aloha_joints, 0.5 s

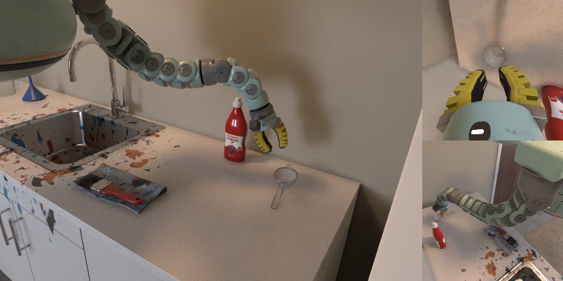R joints 32 16 22 11 27 -25 -83, 478 -472 131, 17 -40 -90, -33 84 -44, 24. Torso joints 806. Camera -323 -785 520, 76 51 -41, 57 -82 2
[0.551, 0.271, 0.392, 0.198, 0.469, -0.433, -1.449, 0.27, 0.806]

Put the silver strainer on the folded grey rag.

[0.566, 0.271, 0.390, 0.211, 0.468, -0.447, -1.438, 0.25, 0.754]
